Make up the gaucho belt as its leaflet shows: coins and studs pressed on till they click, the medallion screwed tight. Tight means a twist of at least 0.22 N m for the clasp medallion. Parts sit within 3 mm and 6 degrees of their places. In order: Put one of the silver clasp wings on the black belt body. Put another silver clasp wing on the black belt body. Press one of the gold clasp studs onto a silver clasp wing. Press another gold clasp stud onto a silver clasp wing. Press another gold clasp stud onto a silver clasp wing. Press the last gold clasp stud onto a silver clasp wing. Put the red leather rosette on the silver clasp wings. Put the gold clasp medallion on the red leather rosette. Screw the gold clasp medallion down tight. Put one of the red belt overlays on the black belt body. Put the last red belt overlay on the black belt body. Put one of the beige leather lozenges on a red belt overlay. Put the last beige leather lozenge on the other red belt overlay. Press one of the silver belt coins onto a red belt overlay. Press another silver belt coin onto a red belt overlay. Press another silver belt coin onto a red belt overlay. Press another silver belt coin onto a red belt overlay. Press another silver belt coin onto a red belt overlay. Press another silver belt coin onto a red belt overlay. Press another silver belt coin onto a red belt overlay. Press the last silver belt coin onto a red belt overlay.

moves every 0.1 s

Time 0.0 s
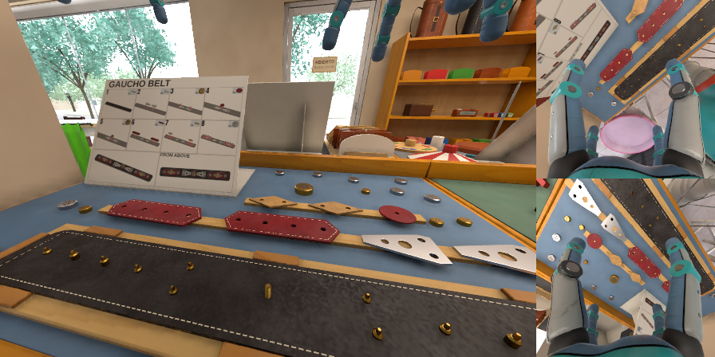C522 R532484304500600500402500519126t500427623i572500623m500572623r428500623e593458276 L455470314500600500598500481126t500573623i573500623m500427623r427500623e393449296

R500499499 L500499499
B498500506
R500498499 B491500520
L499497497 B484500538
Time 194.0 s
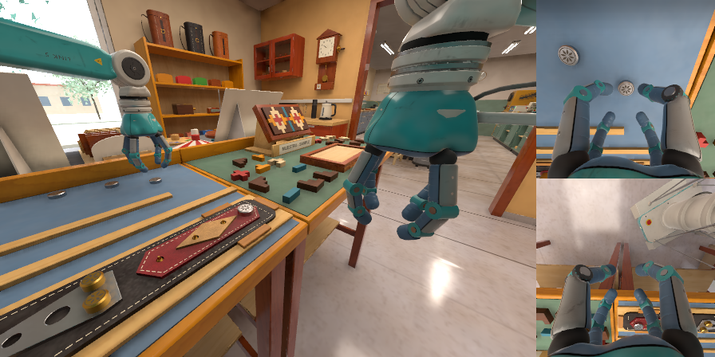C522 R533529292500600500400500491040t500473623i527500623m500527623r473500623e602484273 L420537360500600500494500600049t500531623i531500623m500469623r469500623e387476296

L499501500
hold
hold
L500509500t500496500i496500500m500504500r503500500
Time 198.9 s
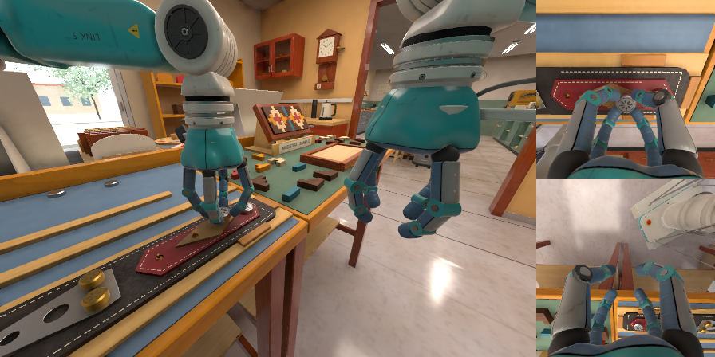C522 R533529292500600500400500491040t500473623i527500623m500527623r473500623e602484273 L479539308500600500494500600025t500519623i519500623m500481624r480500623e408478306

L501502499
L501504499
L501504500
L500503500
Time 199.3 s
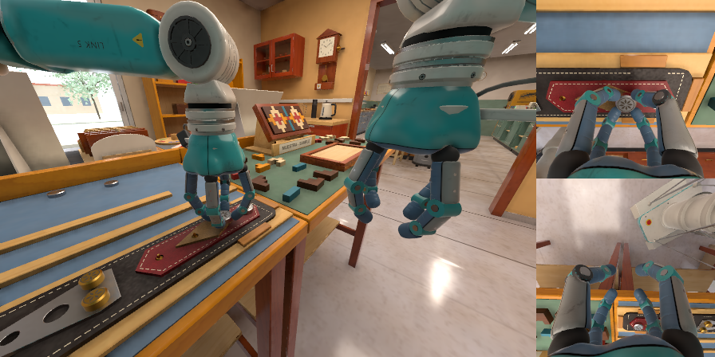C522 R533529292500600500400500491040t500473623i527500623m500527623r473500623e602484273 L480541308500600500494500600025t500519623i519500623m500481624r480500623e408479306

L500501499
Lr502501500
hold
hold
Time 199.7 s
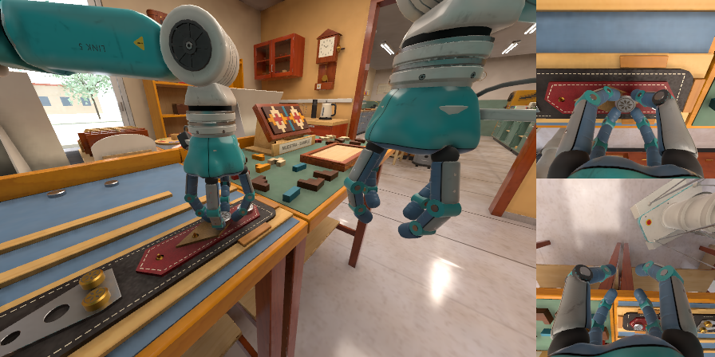C522 R533529292500600500400500491040t500473623i527500623m500527623r473500623e602484273 L480541308500600500494500600025t500519623i519500623m500481623r480500623e408480306

L501492499t500498499i498500499m500502499r501500499
R500497500 L500485499t500499500i499500500m500500501r500500499
L500479500t500502500i502500500m500498500r498500500
L497480502501502499500t500509500i509500500m500491500r491500500
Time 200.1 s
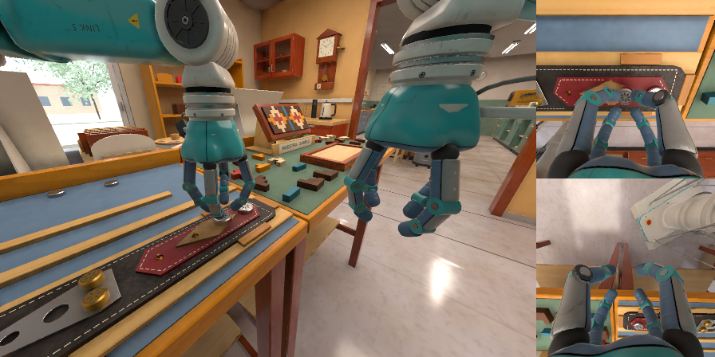C522 R533528292500600500400500491040t500473623i527500623m500527623r473500623e602484273 L480535309500600500495500600026t500520623i519500623m500481624r480500622e408477306

L489486506500506500500t500513500i513500500m500487500r487500501
L479493511500511500500m500489500r490500501
L468497515500517500500
L460498519500521500500
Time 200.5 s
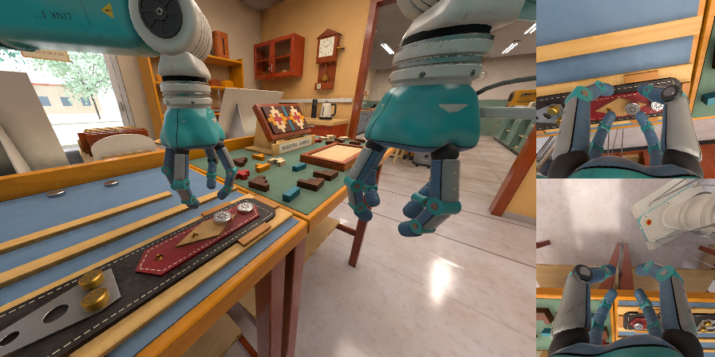C522 R533528292500600500400500491040t500473623i527500623m500527623r473500623e602484273 L469533314500600500514500599048t500531623i531500623m500469624r470500623e400475303

L455498523500524500500
L453499526500525500500
L454499526500525500500
L455497525500525500500
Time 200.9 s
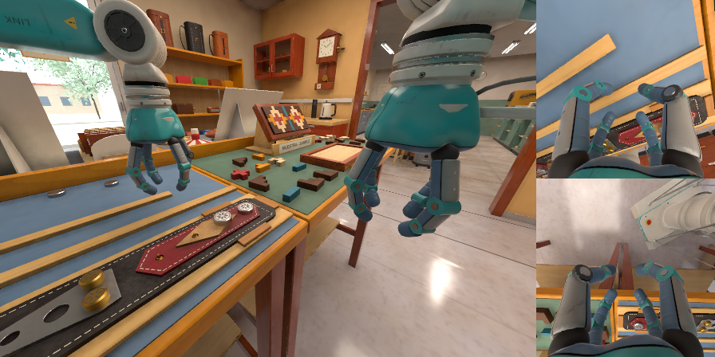C522 R533528292500600500400500491040t500473623i527500623m500527623r473500623e602484273 L449533325500600500549500587049t500531623i531500623m500469624r469500623e385473295

L454497526501525500500e477491483
L453498527501525500500
L453499527500526500500
L454499525500526500500
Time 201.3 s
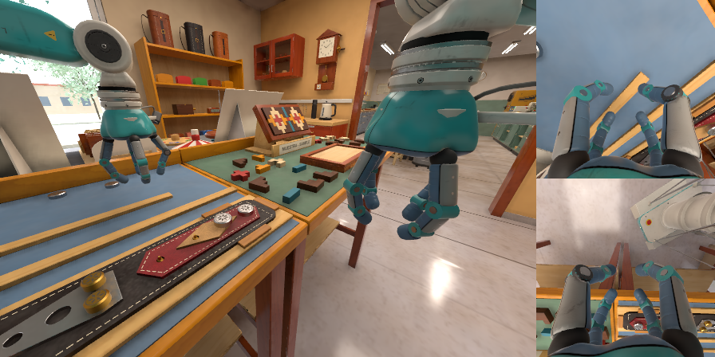C522 R533529292500600500400500491040t500473623i527500623m500527623r473500623e602484273 L429534337501600499577500564049t500531623i531500623m500469624r469500623e377471289

L455499524501525500500
L456499523501525500500
L456500523500526501500
L457500524500525501500
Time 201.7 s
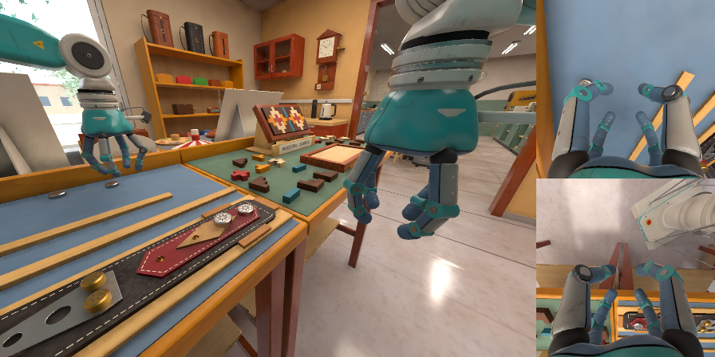C522 R533529292500600500400500491040t500473623i527500623m500527623r473500623e602484273 L410534347500600500595500531049t500531623i531500623m500469624r469500623e373471285

L459499523500523500500
L464499519501519500500
L476502512501513500500
L486505506500508500500
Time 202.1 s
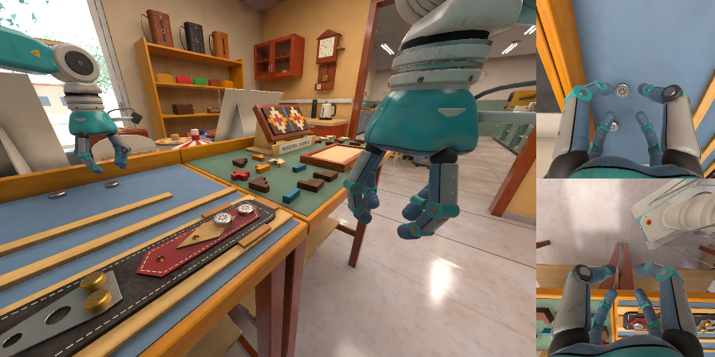C522 R533529292500600500400500491040t500473623i527500623m500527623r473500623e602484273 L398535354501600500600499509049t500531623i531500623m500469624r469500623e374473286

L494505502
L498503500501501501500
hold
L499498499500500500500
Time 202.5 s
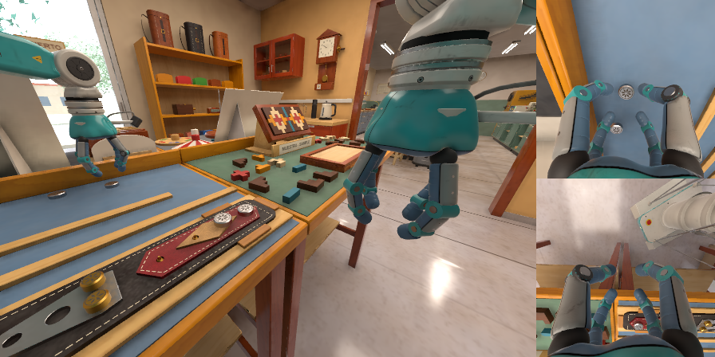C522 R533529292500600500400500491040t500473623i527500623m500527623r473500623e602484273 L396537355500600500600500506049t500531623i531500623m500469624r469500623e374474286

hold
hold
hold
hold
